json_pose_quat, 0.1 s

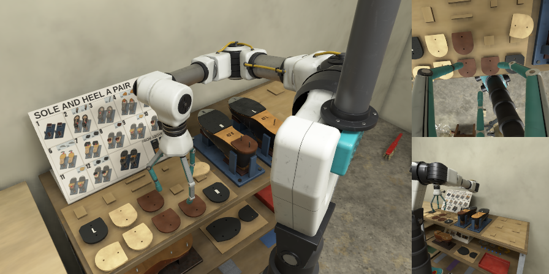R 351 -2 119, 0 0 -100, -83 -56 0, 96, tips 0 -54 200, 47 27 199, -47 27 200. Base. Camera -67 510 823, 42 -66 -62, -84 -54 0
{"arm": {"position": [0.351, -0.002, 0.119], "rotation": [0.001, 0.883, -0.470, -0.002], "gripper": 0.096, "thumb": [0.000, -0.054, 0.200], "index": [0.047, 0.027, 0.199], "middle": [-0.047, 0.027, 0.200]}, "base": [0.000, 0.000, 0.000]}

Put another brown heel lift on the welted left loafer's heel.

{"arm": {"position": [0.362, 0.040, 0.098], "rotation": [-0.003, 0.908, -0.418, -0.004], "thumb": [0.000, -0.055, 0.200], "index": [0.047, 0.028, 0.199]}}
